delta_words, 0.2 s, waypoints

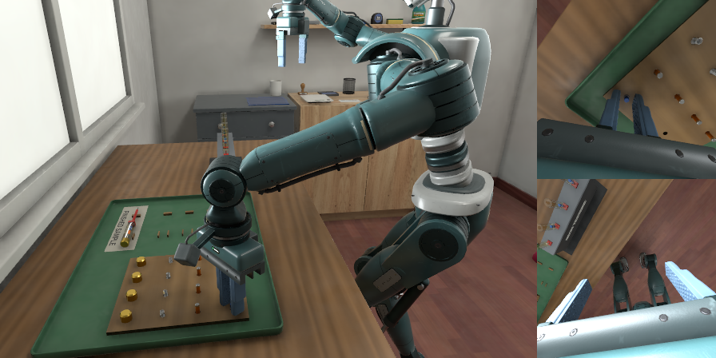R 71 111 1210, 0 100 0, 55 0 84, 110. L -61 417 505, 0 100 0, -67 0 74, 20. Base. Camera 442, 0 38 93, 100 0 0

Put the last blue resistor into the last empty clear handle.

L right 0 tipaway 0 close 19 B500500500
